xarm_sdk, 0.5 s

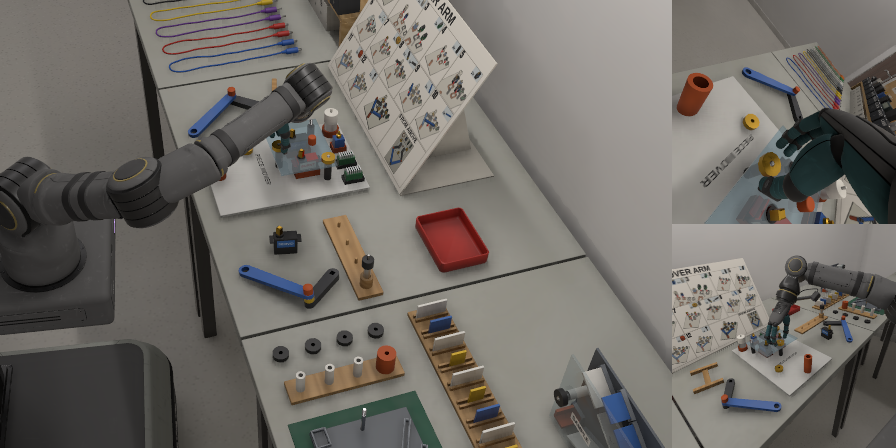R 497 111 72, 0 0 -100, -23 97 0, 37, tips 12 14 104, 17 64 106, 3 63 105. Camera 353 -1159 1134, 14 69 -71, 99 -16 4
arm.set_servo_cartesian([496.5, 111.4, 71.7, -179.9, 0.2, -166.5])
arm.set_gripper_position(386)
arm.move_thumb(12.1, 14.5, 104.3)
arm.move_index(17.3, 64.0, 105.5)
arm.move_middle(3.3, 63.4, 105.0)

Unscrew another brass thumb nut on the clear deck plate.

arm.set_servo_cartesian([496.4, 110.9, 78.0, -180.1, 0.2, -206.1])
arm.move_thumb(12.3, 14.1, 104.5)
arm.move_index(16.9, 63.3, 105.6)
arm.move_middle(3.3, 63.5, 104.9)
